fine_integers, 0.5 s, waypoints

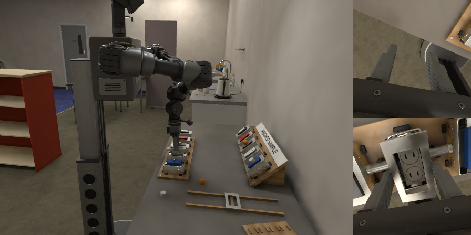R 335 -35 100, 8 -16 -98, -17 -97 15, 57. L 357 468 205, 0 0 -100, 2 -100 0, 45. Base. Camera 277 -1206 619, 4 96 -29, 100 -4 2
33478,-3535,10044,29701,-2502,1387,5681,35686,46755,20517,31414,244,-23,4502,0,0,0

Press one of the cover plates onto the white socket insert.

33834,-3697,8739,29707,-2510,1383,4582,35693,46685,20547,31406,249,-21,4502,3,0,-2
